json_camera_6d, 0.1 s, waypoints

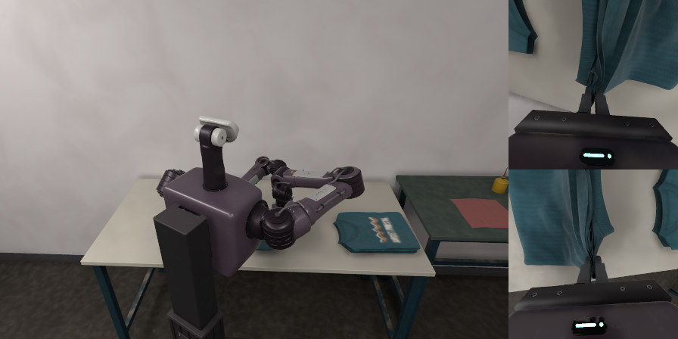R 150 245 1498, 17 72 68, 99 -10 -14, 7. L 167 130 1695, 27 65 71, -96 21 18, 6. Base. Camera 1123, -3 -87 -50
{"right": {"position": [0.150, 0.245, 1.498], "rotation": [0.035, -0.690, 0.723, 0.985, -0.098, -0.141], "gripper": 0.007}, "left": {"position": [0.167, 0.130, 1.695], "rotation": [0.035, 0.728, -0.684, -0.962, 0.211, 0.175], "gripper": 0.006}, "base": [0.000, 0.000, 0.000]}

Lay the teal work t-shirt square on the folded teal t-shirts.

{"right": {"position": [0.152, 0.242, 1.496], "rotation": [0.033, -0.693, 0.721, 0.983, -0.106, -0.147], "gripper": 0.004}, "left": {"position": [0.169, 0.128, 1.693], "rotation": [0.040, 0.733, -0.679, -0.957, 0.222, 0.184], "gripper": 0.005}, "base": [0.000, 0.000, 0.000]}
